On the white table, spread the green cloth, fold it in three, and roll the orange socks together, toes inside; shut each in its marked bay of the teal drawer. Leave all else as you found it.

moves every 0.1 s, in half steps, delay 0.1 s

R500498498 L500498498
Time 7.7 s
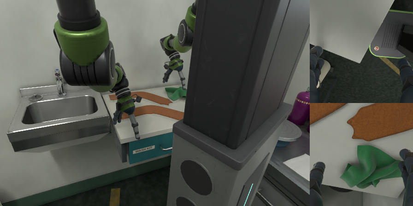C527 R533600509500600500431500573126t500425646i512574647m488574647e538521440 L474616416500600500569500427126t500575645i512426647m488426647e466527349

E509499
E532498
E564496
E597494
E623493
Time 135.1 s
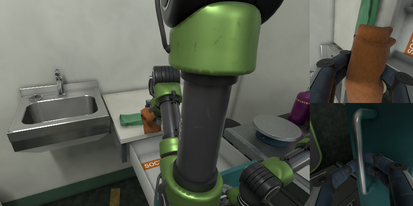C527 R563652360472570565472429565004t500489644i512510646m488511645e649578370 L500594411473562574534578447012t500519646i512491648m488489648e519583302

R500492496498500499500i500512501m500510501 L507500490502474475500
R505464489485500494500t500495501i500505501 L506500492500474474500
R508434482472502488500 L506500492500476474500
R511418489466510492500i500499500 L508500491498474475500
R509418504470518500500 L511500489498474475500
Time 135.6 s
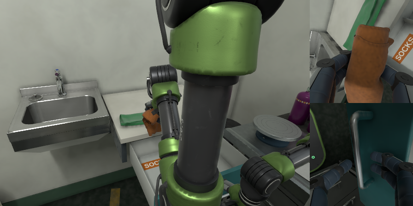C527 R564647358474576560470435570031t500475646i512524647m488523646e651577369 L502594409472567569557569456012t500519646i512491647m488490648e519583302

R508422521474528506500 L512500488497474477500
R508428534476534510500 L512502488497474477500
R507430540477536512500 L512502488494474478500
R508432543479538513500 L511504489494474478500
R505432544479538513500 L513504490492476477500
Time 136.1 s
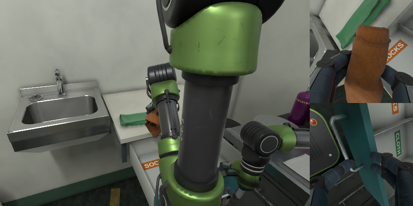C527 R566631362481587546487451586030t500476646i512523647m488523646e660575360 L504595406471573561576557468012t500519646i512491647m488490648e519583302

R503434545479538513500 L513504490492476477500
R499440549479538513500 L511502489492476477500
R496444557480538511500 L511502489492474479500
R484448574483538510500 L511504489490476478500
R474450591485538509500 L511504489490476478500
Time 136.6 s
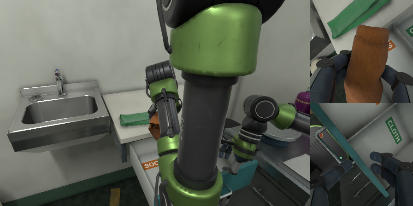C527 R566617373484592536517466593030t500476646i512523647m488523646e659574344 L507596404473581551589542480012t500519646i512491647m488490647e519583304

R463456608488536508500 L511504489489476480500
R455462618490536509500 L511504489489476480500
R450468622491536507500 L512506492489478480500
R450468624491538507500 L512506492489478480500
R451468625491538507500 L513504490491476481500
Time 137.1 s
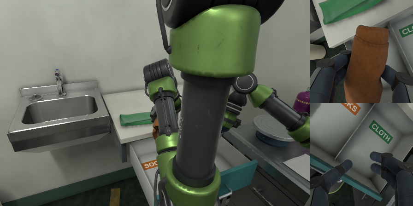C527 R558608395487594530544478587030t500476646i512523647m488523646e636581343 L509597402478589540596527494012t500519646i512491647m488490647e519583306

R452468623490536509500 L514504488494474482500
R450472622490536509500 L512504488496472483500
R447474619490536509500 L514504488498472484500
R445482614487538505500 L514504488500472485500
R441490608484538502500 L514504488500472485500
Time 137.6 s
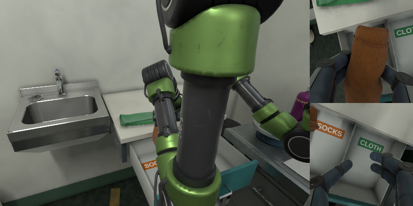C527 R547602422490596525567488573030t500476646i512523647m488523646e615583361 L512598400483593532598514512011t500519646i512491647m488490647e519583305

R437498602481538499500 L512504488500472485500
R437504597482540497500 L511504489500472485500
R433510596480540496500 L508504491500480489500
R434512594479540498500 L505500493500490494500
R432514593479540498500 L503498497
